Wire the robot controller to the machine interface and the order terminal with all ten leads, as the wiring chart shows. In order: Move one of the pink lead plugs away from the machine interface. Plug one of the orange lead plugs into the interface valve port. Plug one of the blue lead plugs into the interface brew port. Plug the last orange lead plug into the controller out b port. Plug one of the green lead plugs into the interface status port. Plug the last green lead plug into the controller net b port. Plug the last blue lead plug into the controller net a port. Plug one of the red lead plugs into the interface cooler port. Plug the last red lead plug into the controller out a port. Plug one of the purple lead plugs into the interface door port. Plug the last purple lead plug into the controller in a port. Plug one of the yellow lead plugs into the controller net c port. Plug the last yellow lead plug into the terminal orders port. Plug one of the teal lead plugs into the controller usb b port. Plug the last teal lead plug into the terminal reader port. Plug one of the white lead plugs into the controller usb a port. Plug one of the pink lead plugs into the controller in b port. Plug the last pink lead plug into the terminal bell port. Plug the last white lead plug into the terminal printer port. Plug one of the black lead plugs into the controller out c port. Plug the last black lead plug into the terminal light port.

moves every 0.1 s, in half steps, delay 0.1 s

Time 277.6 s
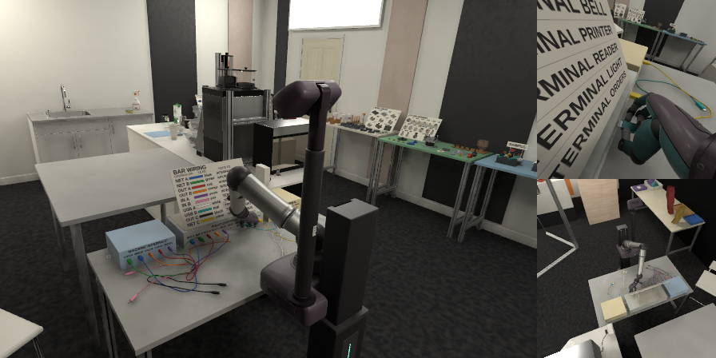C521 R477715654481591537579492561004t516534606i519560609m506545563r490543556l478542551e477611553

R488498508500512500500t505524485i505476482m500500499e512500521
R488498508e511502518
R486498511e511502518
hold
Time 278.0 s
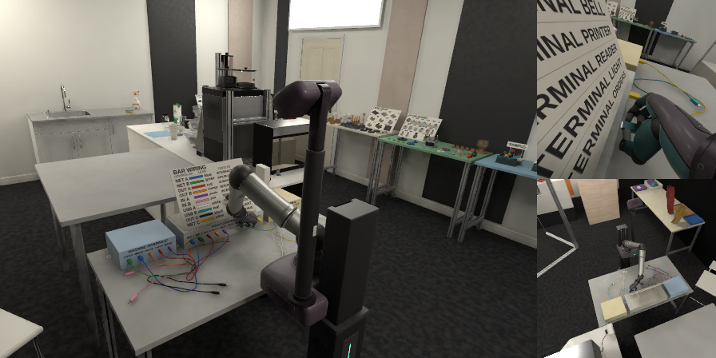C521 R477715655483591538582492556004t514534606i518560609m506545562r490543556l478542551e479611556

R490500508501500503500
hold
hold
hold
R495498502t504513494i502486492
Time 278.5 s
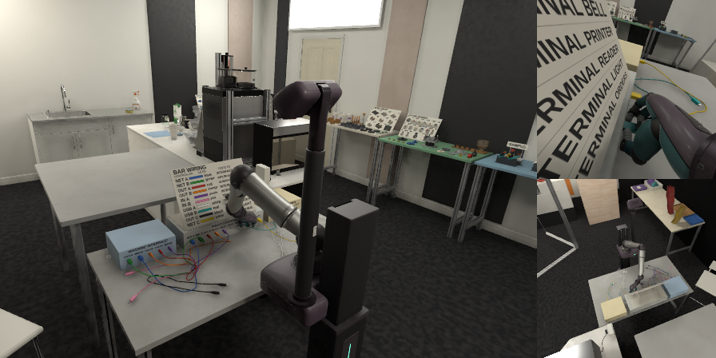C521 R476715656483591538582492556004t514534606i518560609m506545562r490543556l478542551e479611556

R496498498t500500501i500499500
Rt500498500i500502500
R497500497t500495501i500504500
R507500490500494500500t500495500i500504500
